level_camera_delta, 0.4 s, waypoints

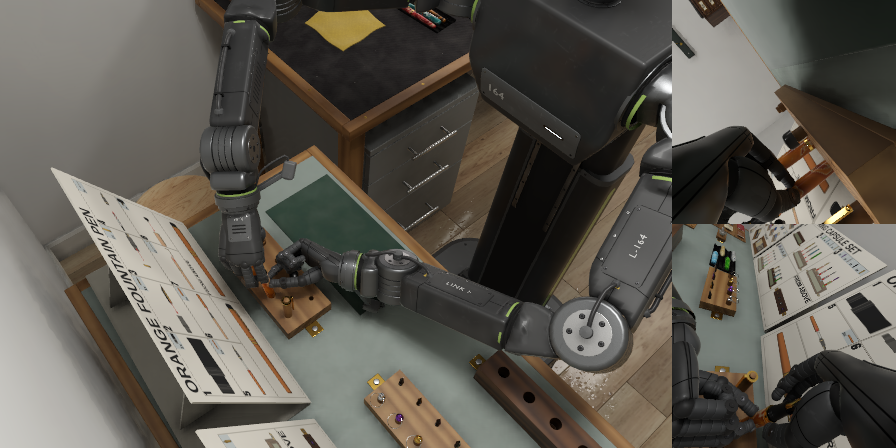R -115 808 490, 9 99 5, 2 5 -100, 21, tips 12 22 105, 20 56 106, 5 56 105, -9 33 54, -18 33 49. L -98 849 496, -90 14 -40, 41 0 -91, 0, tips 12 -32 104, 14 -46 105, 5 -37 56, -8 -35 50, -18 -34 45. Base. Camera 917, 0 81 58, 100 0 0

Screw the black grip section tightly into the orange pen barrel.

R499500499490434496488t500505500i499494500m501496500r500500500l500500500 L496500496500499500500t501494498i501507497m500500499r500500500l500499499 B500500500
